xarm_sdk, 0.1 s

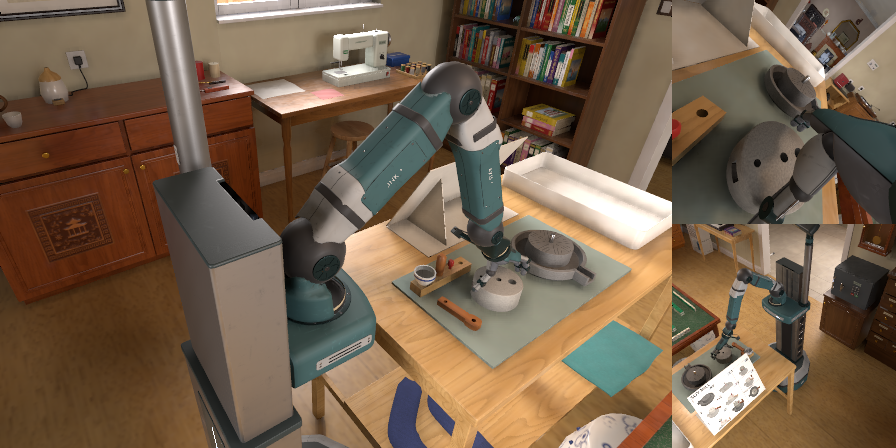R 588 -29 837, 0 0 -100, 100 -8 0, 96, tips 15 -30 112, 21 123 113, 4 125 113. Base. Camera -245 -521 1593, 47 69 -56, 83 -55 1
arm.set_servo_cartesian([588.2, -29.3, 836.6, -179.8, 0.0, 85.2])
arm.set_gripper_position(850)
arm.move_thumb(15.4, -30.0, 112.1)
arm.move_index(21.1, 123.0, 112.6)
arm.move_middle(4.2, 125.0, 112.6)
base.move(0.0, 0.0, 0.0)

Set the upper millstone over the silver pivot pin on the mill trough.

arm.set_servo_cartesian([587.8, -29.5, 835.1, -179.9, 0.0, 85.1])
arm.move_thumb(15.3, -31.3, 112.1)
arm.move_index(21.0, 123.5, 111.7)
arm.move_middle(4.3, 124.9, 112.9)
